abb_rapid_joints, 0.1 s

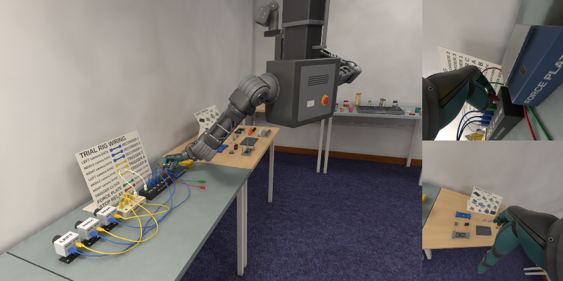R joints 111 89 -73 130 -90 91 -140, 401 -352 553, 0 0 -100, 100 0 0, 96, tips 15 -12 123, 21 106 124, 4 106 125, -13 107 122. L joints 29 28 -49 68 -26 -88 60, 566 422 61, -17 71 -68, -84 -47 -28, 0, tips 5 -45 120, 16 -61 127, 6 -45 63, -10 -43 56. Torso joints 496. Base. Camera -695 1004 681, 77 -56 -30, -60 -80 -4
T_ROB_R: MoveAbsJ [111.3,89.2,-73.4,129.7,-89.6,90.8,-139.5], vmax, fine, tool0;
T_ROB_R: g_MoveTo 96.0;
T_ROB_R: Set_thumb [14.9,-12.1,123.1];
T_ROB_R: Set_index [21.1,105.7,124.2];
T_ROB_R: Set_middle [3.9,106.3,125.3];
T_ROB_R: Set_ring [-12.5,106.7,121.6];
T_ROB_L: MoveAbsJ [28.5,27.6,-49.1,68.1,-26.4,-88.0,60.2], vmax, fine, tool0;
T_ROB_L: g_MoveTo 0.0;
T_ROB_L: Set_thumb [4.7,-45.0,120.1];
T_ROB_L: Set_index [16.3,-61.3,126.6];
T_ROB_L: Set_middle [6.1,-44.8,63.2];
T_ROB_L: Set_ring [-10.1,-42.8,55.6];
Set_torso [496.3];
Set_base [0.0,0.0,0.0];

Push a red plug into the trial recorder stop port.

T_ROB_R: MoveAbsJ [111.4,89.5,-73.3,129.9,-89.3,91.0,-139.6], vmax, fine, tool0;
T_ROB_L: MoveAbsJ [27.5,27.6,-49.3,67.6,-25.9,-87.8,60.7], vmax, fine, tool0;
T_ROB_L: Set_thumb [19.7,-76.0,102.1];
T_ROB_L: Set_index [25.2,-15.9,98.8];
T_ROB_L: Set_middle [6.0,-44.7,63.2];
T_ROB_L: Set_ring [-10.0,-42.1,56.3];
